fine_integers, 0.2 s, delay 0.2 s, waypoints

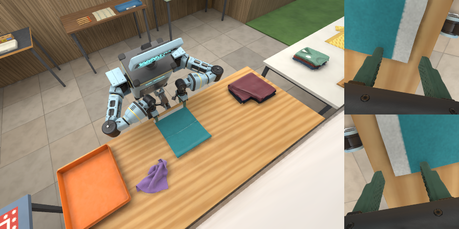R 326 -129 843, 6 0 -100, 100 0 6, 53. L 327 129 842, 5 0 -100, -100 0 -5, 53. Base. Camera 1020 -300 1874, -52 24 -82, 52 85 -8
32610,-12920,84296,21885,21967,644,5302,32654,12913,84231,-21997,21901,-571,5310,0,0,0

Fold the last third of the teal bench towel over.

32537,-13000,82956,21898,21991,627,4803,32598,12935,83028,-22007,21924,-579,4832,-24,1,0
